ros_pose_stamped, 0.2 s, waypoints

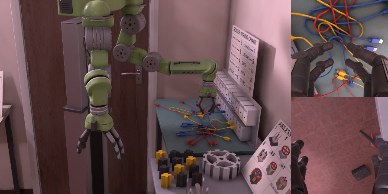R 296 -618 265, 0 0 -100, 100 7 0, 126, tips 18 -74 147, 18 74 147, -18 74 147, -18 -74 147. L 499 238 104, 0 1 -100, -96 -27 0, 23, tips 18 20 147, 18 -19 147, -18 -19 147, -18 19 147. Base. Camera 847 -1629 918, -33 87 -37, 93 36 1
right_pose: {position: {x: 0.2965, y: -0.6177, z: 0.2647}, orientation: {x: -0.682, y: -0.732, z: 0.000, w: 0.002}}
right_gripper: {position: 0.1261}
right_thumb: {thumb_x: 0.0184, thumb_y: -0.0738, thumb_z: 0.1467}
right_index: {index_x: 0.0184, index_y: 0.0737, index_z: 0.1467}
right_middle: {middle_x: -0.0184, middle_y: 0.0737, middle_z: 0.1467}
right_ring: {ring_x: -0.0184, ring_y: -0.0737, ring_z: 0.1467}
left_pose: {position: {x: 0.4994, y: 0.2379, z: 0.1045}, orientation: {x: -0.798, y: 0.603, z: 0.001, w: 0.004}}
left_gripper: {position: 0.0228}
left_thumb: {thumb_x: 0.0180, thumb_y: 0.0197, thumb_z: 0.1467}
left_index: {index_x: 0.0184, index_y: -0.0191, index_z: 0.1469}
left_middle: {middle_x: -0.0184, middle_y: -0.0190, middle_z: 0.1468}
left_ring: {ring_x: -0.0184, ring_y: 0.0190, ring_z: 0.1467}
base: {forward: 0.0000, left: 0.0000, turn_left: 0.000}

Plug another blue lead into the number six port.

right_pose: {position: {x: 0.2962, y: -0.6173, z: 0.2650}, orientation: {x: -0.679, y: -0.734, z: 0.001, w: 0.000}}
left_pose: {position: {x: 0.4911, y: 0.2389, z: 0.1030}, orientation: {x: -0.843, y: 0.539, z: 0.003, w: 0.004}}
left_gripper: {position: 0.0221}
left_thumb: {thumb_x: 0.0180, thumb_y: 0.0198, thumb_z: 0.1467}
left_index: {index_x: 0.0184, index_y: -0.0192, index_z: 0.1469}
left_middle: {middle_x: -0.0184, middle_y: -0.0187, middle_z: 0.1465}
left_ring: {ring_x: -0.0184, ring_y: 0.0189, ring_z: 0.1465}
base: {forward: -0.0001, left: -0.0002, turn_left: 0.000}
